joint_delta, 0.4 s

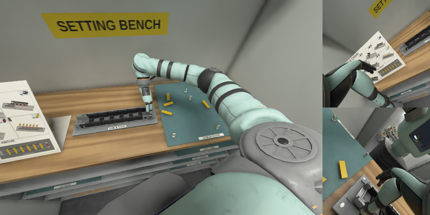R joints 68 44 -60 75 156 -132 -70, 453 -179 69, 1 3 -100, -96 29 0, 67, tips 13 -5 105, 16 84 106, 3 66 102. L joints -19 90 50 142 114 -97 78, 323 340 264, -1 0 -100, -100 -1 1, 81, tips 13 10 103, 18 -89 104, 3 -90 105. Torso joints 279. Base. Head -29 47. Camera 107 -38 541, 53 -33 -78, -48 -87 4

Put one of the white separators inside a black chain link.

R500500500500500500500492t500494499i497504499m501471462
